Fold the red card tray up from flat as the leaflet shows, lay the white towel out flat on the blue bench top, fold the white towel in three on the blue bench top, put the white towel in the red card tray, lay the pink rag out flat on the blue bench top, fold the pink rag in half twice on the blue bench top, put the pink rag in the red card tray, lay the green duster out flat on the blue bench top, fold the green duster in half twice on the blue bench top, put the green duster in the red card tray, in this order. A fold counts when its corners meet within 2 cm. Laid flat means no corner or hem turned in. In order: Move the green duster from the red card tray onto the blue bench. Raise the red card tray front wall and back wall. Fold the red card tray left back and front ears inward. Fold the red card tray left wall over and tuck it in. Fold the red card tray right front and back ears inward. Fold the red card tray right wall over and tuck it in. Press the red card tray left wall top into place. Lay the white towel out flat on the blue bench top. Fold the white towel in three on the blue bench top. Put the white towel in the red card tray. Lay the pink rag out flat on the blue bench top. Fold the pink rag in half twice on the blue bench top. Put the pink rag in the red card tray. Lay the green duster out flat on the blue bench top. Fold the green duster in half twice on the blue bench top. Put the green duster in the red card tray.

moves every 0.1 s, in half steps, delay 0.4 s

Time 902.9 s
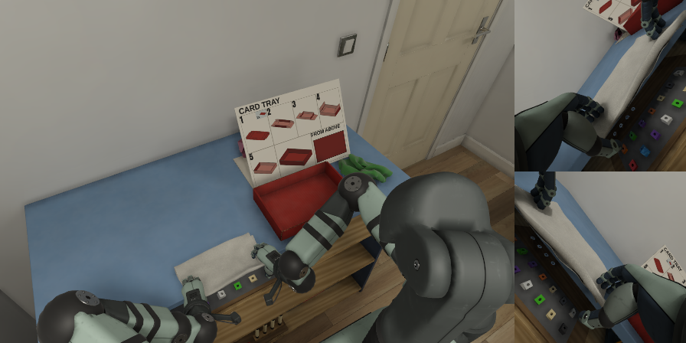C545 R504729378481594527446467577053t513507604i518572605m503573606r490572602e557650379 L462729353488594531534533412053t512494604i517428605m504427605r490428602e436634305

hold
R505504495
Lm500502500
L503502495
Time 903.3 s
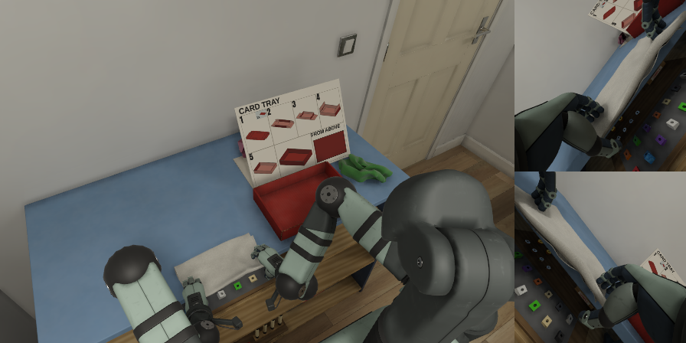C545 R504729378476592533447460574052t513507604i518572605m503571605r490572602e544645372 L461729354486592536533539414053t512494604i517428605m503428605r490428602e451635320

R506506490e472490478 L500508490502500501500
R510508489500502502500m501496500e444480450 L500508492505500503500m500501500
R510508489e437482437 L500508494505500505500
R506506490502500501500t500502500i500499500m500497500r500499500e445488437 L499506496509500502500t500499500i500501500r500501500
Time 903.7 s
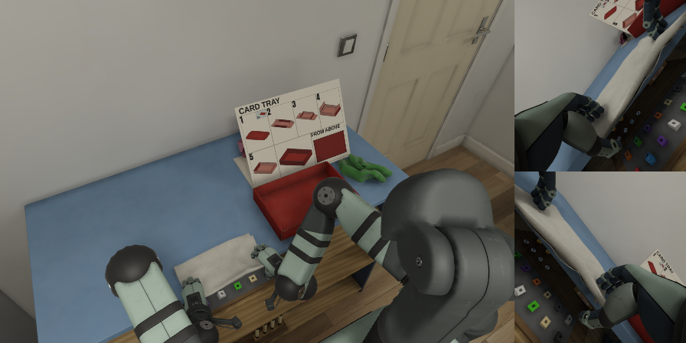C545 R504729378477592533447460574052t513507604i518572605m503571605r490572602e544645371 L461729354486592536534539414052t512494604i517428605m503429605r490428602e451635320

R502504493t500503500m500498500r500496500e467492459 L504500501507500502500t500497500i500502500m499501500r500504500
R502502500t500513499i500493500m500496499r500495500 L505498503502500501500t501487499i500507500m500504500r500506500
R499498502t500502500i500497500m500500499r500498500 L496498501t500498500i500502500m500502500r500502500
R499496502t500503500i500495500m500501500r500497500 L498496500t500497500i500504500m500505500r500503500
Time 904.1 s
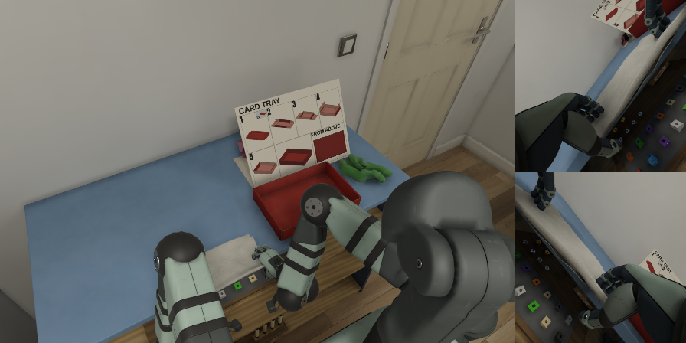C545 R504730377475591534448458574053t513507604i518573605m504573605r490572602e531641359 L460730353484590540533543416053t512494604i517428605m504428605r490428602e482644335

R500498502t500502501i500495500m500502501r500495500 L500496500t500499500i500505500m500504501r500504500e458480488
R500496502i500494500 L500496502t500496500m500505501r500505500
R500496502t500504500r500495500 L499496502i500505500m500505500r500505500
R499496502t500504500i500494500r500495500 L498496500t500496500i500505500m500505500r500505500
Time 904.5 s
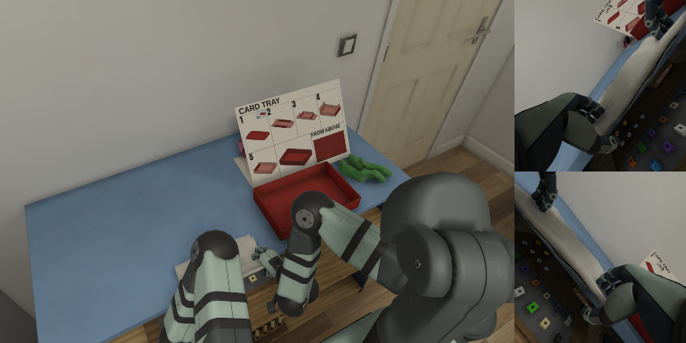C545 R504729378475590535447457574044t513514604i518570605m503572604r490568602e531639358 L460729355483589542532546417043t513487604i517431605m503430605r490432602e480643335

R499496502t500504500r500495500 L500496502t500496500i500505500m500505500r500505500e463480485
R499496504t500504500i500495500r500495500 L500496502i500505500m500505500r500504500
R500496502t499504500i500495500 L502498500t500496500m500505500
Ri500495500 Lt500489498i500507499m500503499r500504500
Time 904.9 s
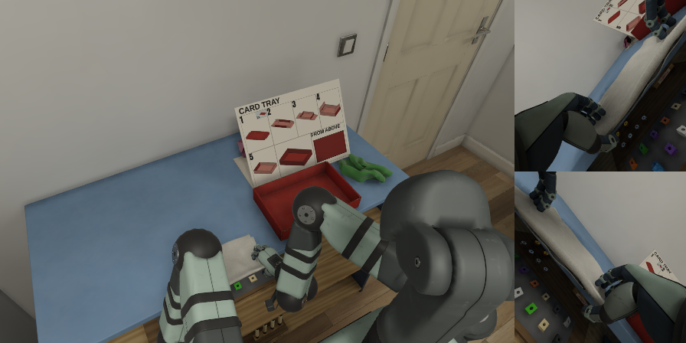C545 R503729379475591534447458574040t513516605i518565605m503574605r490563602e532638359 L460729356483589542532546417035t513484604i517437605m503436605r490437602e472640332

Rt500510498i499494499m500496500r500504500 Lt502474492i500515496m500508498r500505500
Rt503525491i499486496m500490499r500503500 Lt503468486i500519493m501511496r500505500
Rt505536482i499479492m500486497 L501500496t502479491i499515495m500508498r500505500
Rt504531483i500480492m500487497r500499500 Lt501489496i499509497m500504499r500504500
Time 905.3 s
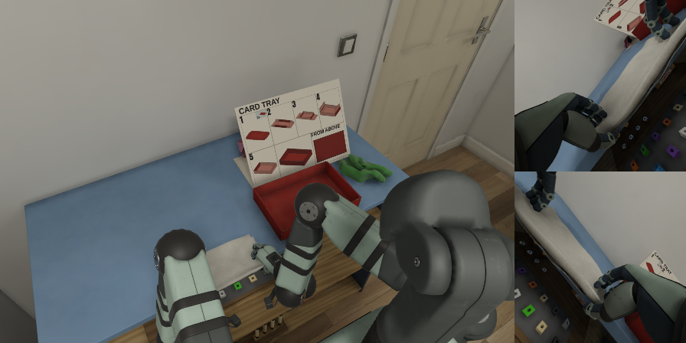C545 R503728380475591534447458574033t513521605i518559605m503574605r490557602e532636359 L460728357483589542532546417026t513480604i517442605m503441605r490442602e467637330

Rt502520489m500491498r500497500 Lt499497500i499505499m500500501r500503500
Rt501513493i499482494m500496500r500496500 Lt499500501i500504500r500503500
Rt500508496i497484495r500496500 Lt499501501i500503500m500499502
Rt500504499i497486496m500500501r500496500 Lr500503500
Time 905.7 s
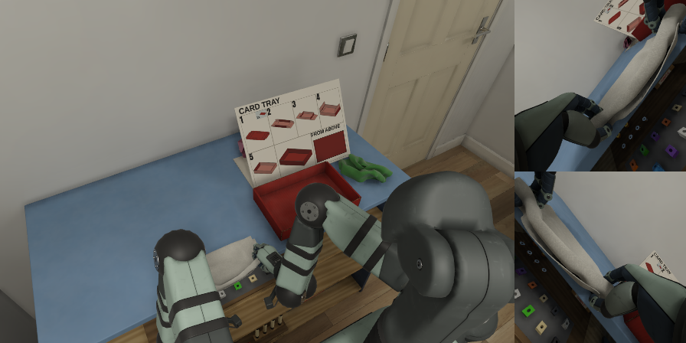C545 R503727379475590535448457574004t515542598i517554604m503563604r490560602e532636359 L460728356483589542532545417005t514467601i517449604m504449603r490448602e467637330

Rt500499501i498489497m500501500 Lt499501501i500502500
Rt499496503i498491498m500502501r500497500 Lt499502501i500501500
Rt499494504i499493499m500502501
Rt499493503i499495499m500503501 Lt499501500r500502499
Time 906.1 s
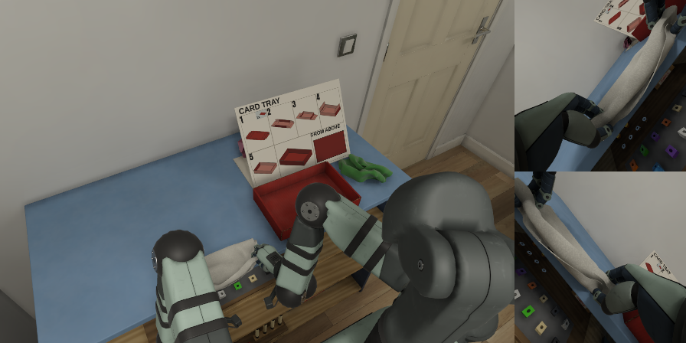C545 R503728379475590534448457574000t515544598i519553605m503559603r490556602e532636359 L460728356483589542532545417008t514469603i517449605m504449604r490450603e466637330

Rt500495502r500499500 Lt499501500
Rt500497501m500501500r500499500 Li501500500
Rt500497501i500498500
Lt499500500
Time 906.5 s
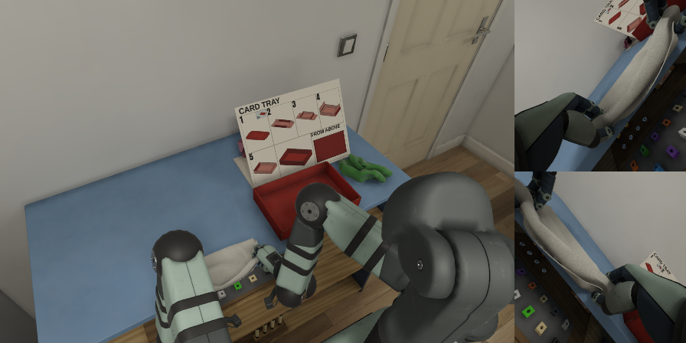C545 R503728379475590534447457574005t513538602i518551605m503561605r490553602e532636359 L460728357483589542532546417010t514472604i517450605m504449604r490451603e466637330

Rt500498501
Rt500498501
Ri500499500m500501501 Lt499500500
hold
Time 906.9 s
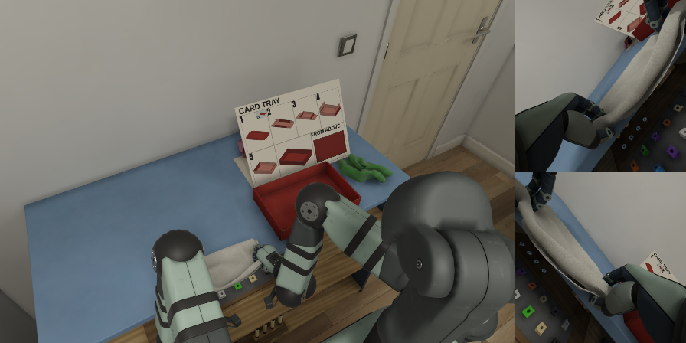C545 R503728379475590534448457574010t513533603i518551605m503562605r490552602e532636359 L460728357483589542532546417012t514474604i518449605m504449604r490452602e467637330

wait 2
R502502500m500499500 L501502498r500501500
R500500502t500499501i500498500m500497500r500498500e509502512 L501500498t500500501r500498500
R500498502t500499500m500494500 L503498497t500496500i500502500m500502501
R500496502t500501500i500497500m500494500r500497500 L503496497t500493498i499503499m500500501r500501500
R502494500m500494500 L501492498t501484495i499509497m500503499r500503500
R501490498t500503500i500497500m500494500r500496500 L502490500t502478491i499513495m500506497r500504500
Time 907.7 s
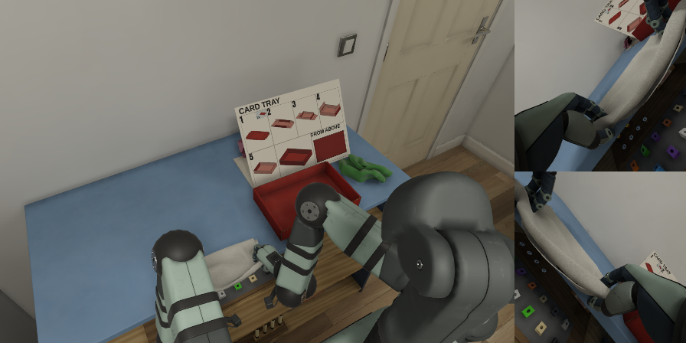C545 R503727379475591534447457574013t512531604i518551605m503563606r490552602e533636360 L460728357483589542532546417012t513474604i518449605m504449604r490452602e466636330

R501488498t500504500i500494500m500494500r500495500 L500488500m500505498
R500490500t500505500m500494500r500495500 L498490499500500500500i499510496
R500488502t500505500i500493499m500494500r500494500e516488513 L501496496495500497500
R501486504498502499500t500506499i499492497m500494499r500494500 L500488500495500497500m500504499
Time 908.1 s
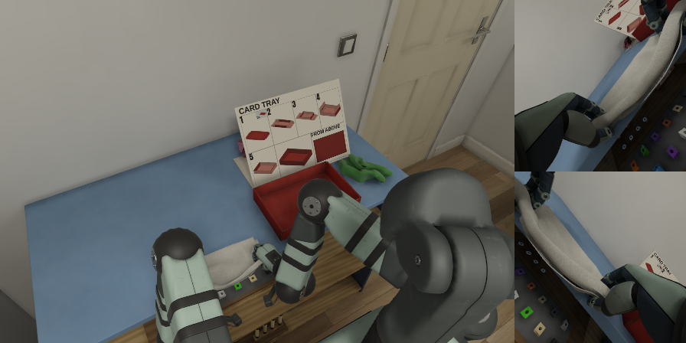C545 R502727380475591534447458574008t513531605i518548606m503556606r490549602e534634361 L460727357483589542532545417007t513471604i518452604m503450604r490453602e465635329

R497484503497502497500t500507499i499493498m500493499r500495500e530476521 L500480506495500497500t502482493i500511496r500502500e368492378
R497482503497500497500t500504499i499497499m500493499 L500478506493502498500
R497482505495500497500m500493499e532474519 L498476507493502498500i500512496
R500480506m500492499 L497478505493500498500t502482492m501505498r500502499e444524415
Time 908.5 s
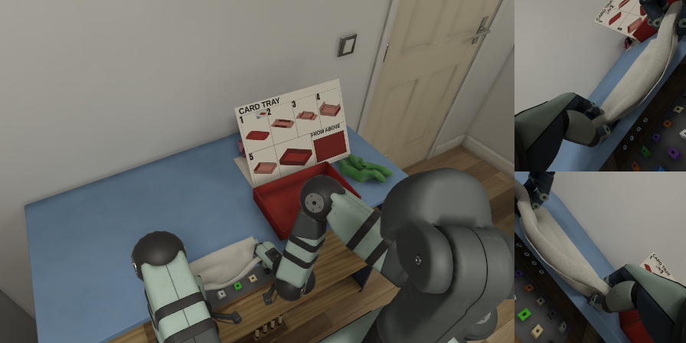C545 R502724381476591534448458574002t512532606i519545606m503550606r489543603e536631362 L460725357484590540533543416003t513468603i517453604m503451604r490454603e449631318

R503488505m501492498 L495486503t502481492
R502496501498498500500t501515496i499492497m501496497 L496494499i499513495m500506498r500503499
R501498498t502524492i499487495m501494496 L502498500498500500500
R503498497500500500500t503532487i498484492m501491494
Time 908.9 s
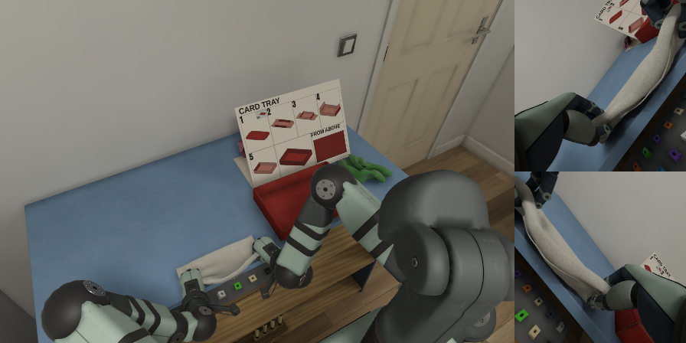C545 R501720382478592531447462576001t512531606i518544606m503545607r489539603e543626366 L460720359486592537533539414003t513468603i518452605m503452604r489454603e430633295

Ri497484493 L501500498t502480491
hold
Lm501505498
hold
